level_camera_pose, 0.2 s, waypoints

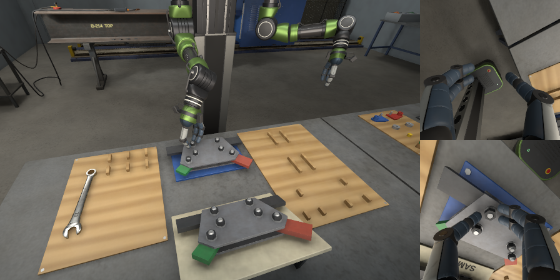R -49 482 576, 3 100 -3, 55 1 83, 28, tips 0 -24 145, 12 22 147, -12 22 146. L 591 373 946, 0 100 1, -30 0 -95, 55, tips 0 37 146, 12 -35 146, -12 -36 146. Base. Camera 537, 2 63 77, 100 -4 0
R488621394503600497555501583028t500500500i500500500m500500500 L648593486500600501470500405055t500500500i500500500m500500500 B500500500

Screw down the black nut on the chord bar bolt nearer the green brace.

R488621394503600497552501585022t500504501i500494500m500496501 L648593487500600500470500405055
